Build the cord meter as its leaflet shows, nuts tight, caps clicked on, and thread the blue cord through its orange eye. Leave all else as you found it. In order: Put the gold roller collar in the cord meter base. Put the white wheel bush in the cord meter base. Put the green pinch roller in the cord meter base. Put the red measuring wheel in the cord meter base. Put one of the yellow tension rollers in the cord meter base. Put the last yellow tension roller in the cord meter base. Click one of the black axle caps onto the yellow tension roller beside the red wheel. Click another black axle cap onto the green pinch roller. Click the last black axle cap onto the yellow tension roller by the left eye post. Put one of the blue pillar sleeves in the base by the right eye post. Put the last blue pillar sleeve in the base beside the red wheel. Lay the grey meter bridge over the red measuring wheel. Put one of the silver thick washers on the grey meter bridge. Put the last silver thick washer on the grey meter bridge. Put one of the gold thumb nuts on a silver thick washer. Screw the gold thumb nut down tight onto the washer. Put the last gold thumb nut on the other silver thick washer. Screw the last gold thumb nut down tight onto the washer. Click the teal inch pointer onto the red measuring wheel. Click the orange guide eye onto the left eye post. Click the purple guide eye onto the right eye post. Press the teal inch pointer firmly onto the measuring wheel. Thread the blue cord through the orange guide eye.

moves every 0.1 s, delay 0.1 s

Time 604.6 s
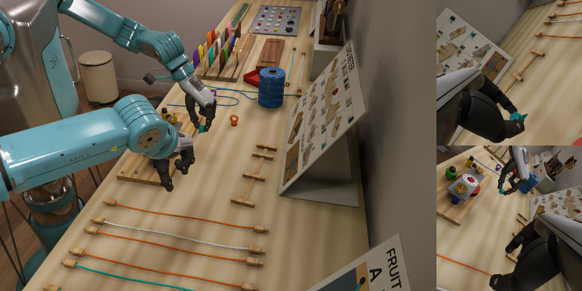C536 R478622391500600500546500589025t515519624i515575625m507543574e411568327 L486635459501600499412501548005t515467624i516440626m507455563e429599533

L477495502501491501500t502491498
L477496501501491500500
L477497500500492500500
L477499500500492500500
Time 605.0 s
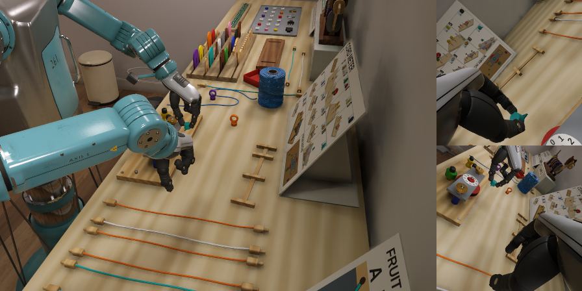C536 R478622391500600500546500589025t515519624i515575625m507543574e411568327 L477633459500600500407500537005t516468625i516440626m507455563e426603534

L477501500500493501500e495506499
L477501500501494501500
L479501501501495500500
L482501501500496500500
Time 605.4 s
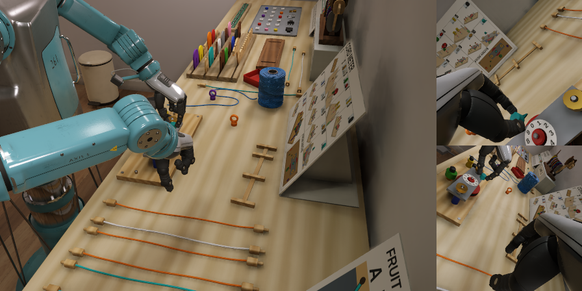C536 R478622391500600500546500589025t515519624i515575625m507543574e411568327 L466633459500600500403500526005t516468625i516441626m507455563e423606534

L487501501500497500500
L492501500500498501500
L496501500
L499500500501499500500
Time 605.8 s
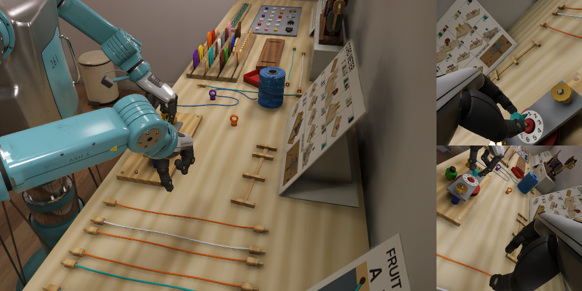C536 R478622391500600500546500589025t515519624i515575625m507543574e411568327 L461633460500600500402500522005t516468625i516441626m507455563e421608533

hold
L500500500500500500500
hold
L500502500
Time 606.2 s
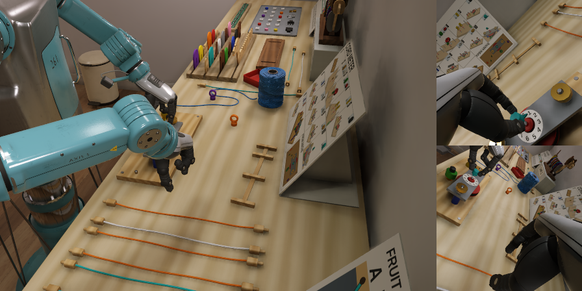C536 R478622391500600500546500589025t515519624i515575625m507543574e411568327 L461633460500600500402500521005t516468625i516441626m507455563e421608533

L500503500
L501504500
L501504500
L500505500
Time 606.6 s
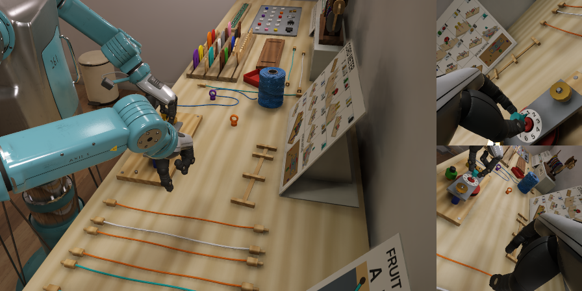C536 R478622391500600500546500589025t515519624i515575625m507543574e411568327 L461635460500600500402500521005t516468625i516441626m507455563e421608533

L500504500
L500504501
L501503501
L500503500
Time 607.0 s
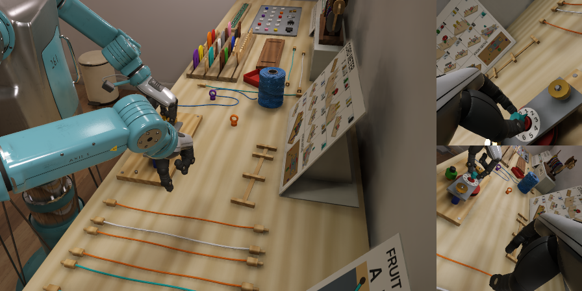C536 R478622391500600500546500589025t515519624i515575625m507543574e411568327 L461636460500600500402500521005t516468625i516441626m507455563e420609533

L500502500
hold
L500501501
hold
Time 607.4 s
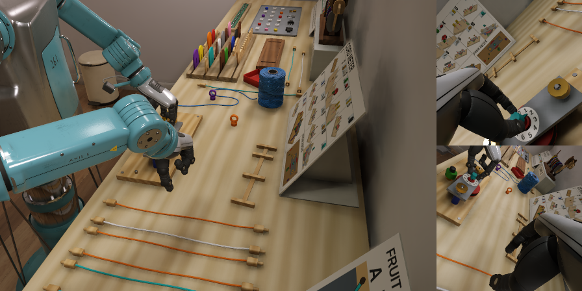C536 R478622391500600500546500589025t515519624i515575625m507543574e411568327 L461637460500600500402500521005t516468625i516441626m507455563e420609533

L500501500
hold
L500502500
hold
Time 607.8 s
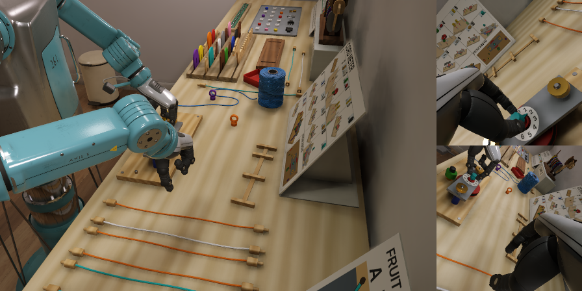C536 R478622391500600500546500589025t515519624i515575625m507543574e411568327 L461637460500600500402500521005t516468625i516441626m507455563e419609534

hold
L500501500
L500502500
hold
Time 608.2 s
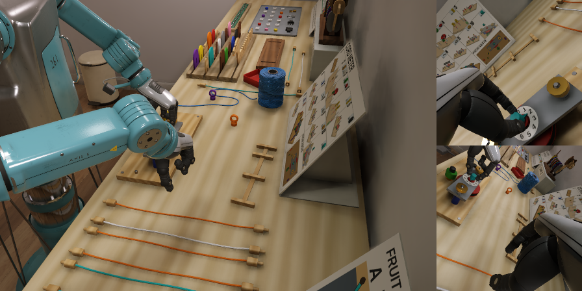C536 R478622391500600500546500589025t515519624i515575625m507543574e411568327 L461638460500600500402500521005t516468625i516441626m507455563e419610534

L500501500
hold
L501501500
L501502500
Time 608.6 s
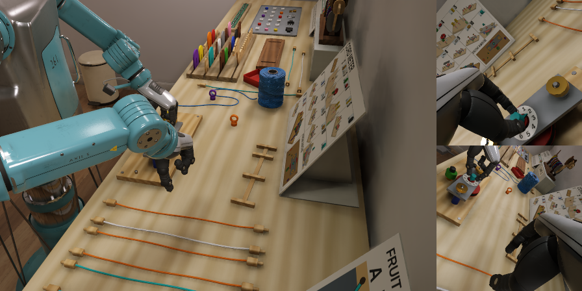C536 R478622391500600500546500589025t515519624i515575625m507543574e411568327 L461638460500600500402500521005t516468625i516441626m507455563e419610534

L500502500
L500502500
Lt500490497i500508497
L501503500
L500500500
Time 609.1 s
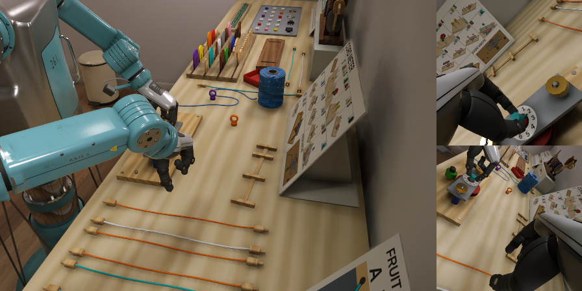C536 R478622391500600500546500589025t515519624i515575625m507543574e411568327 L461639460500600500402500521005t516468625i516441626m507455562e419610534

hold
hold
hold
hold
hold
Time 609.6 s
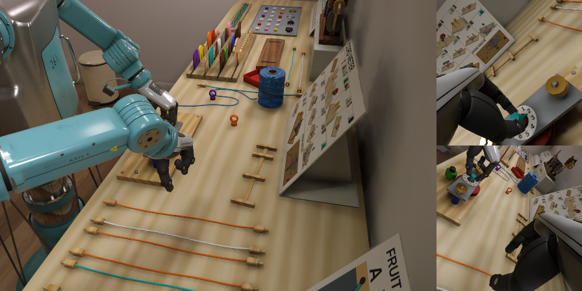C536 R478622391500600500546500589025t515519624i515575625m507543574e411568327 L461639460500600500402500521005t516468625i516441625m507455562e419610534

L501500501t501488497i502510498
L501499501t501487496i502511497
hold
L500499500
hold
L500498500
hold
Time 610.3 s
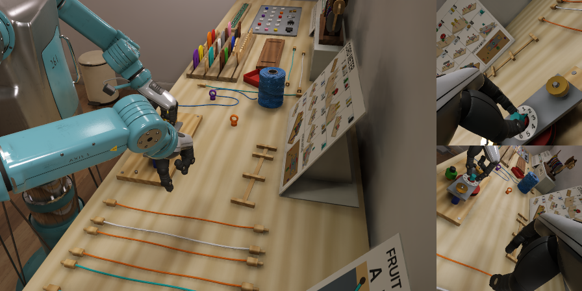C536 R478622391500600500546500589025t515519624i515575625m507543574e411568327 L461638460500600500402500521005t516468625i516441626m507455562e419610534

L501498500
L500498500
L500498500
L500498500
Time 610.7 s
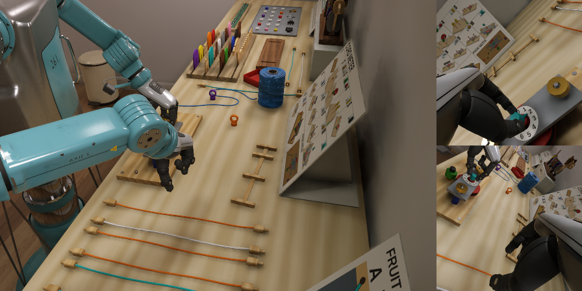C536 R478622391500600500546500589025t515519624i515575625m507543574e411568327 L461638460500600500402500521005t516468624i516441626m507455562e419610534

hold
hold
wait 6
L500501500
L500502500
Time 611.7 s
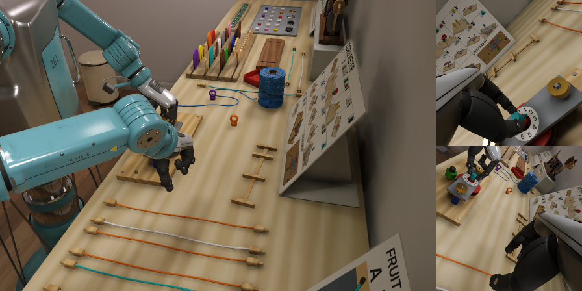C536 R478622391500600500546500589025t515519624i515575625m507543574e411568327 L461637460500600500402500521005t516467624i516441626m507455562e419610534

L500503500
L500503500t500491497i501509497
Lt500497499i500503499
Lt500501500i500499500
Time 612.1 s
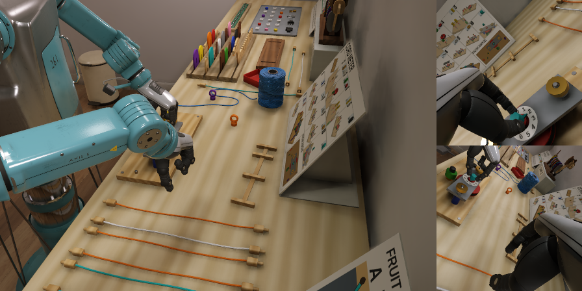C536 R478622391500600500546500589025t515519624i515575625m507543574e411568327 L461638460500600500402500521005t516468624i516441626m507455562e419610534

Lt500501500i500499500
Lt500502500i500498500
Lt500502500i500498500
Lt500505500i500493500m500500502
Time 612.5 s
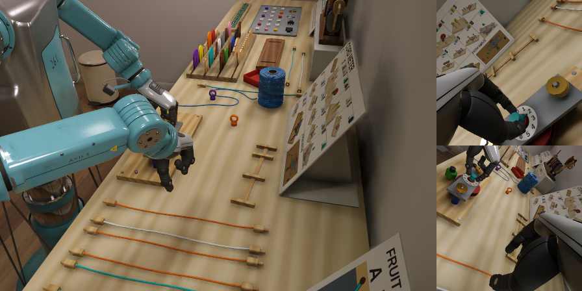C536 R478622391500600500546500589025t515519624i515575625m507543574e411568327 L461638460500600500402500521008t516470625i516439626m507455562e419610534

Li500495500
Lt499502500i499497499m500501507
Lt499499500
Lt499500500i499498500
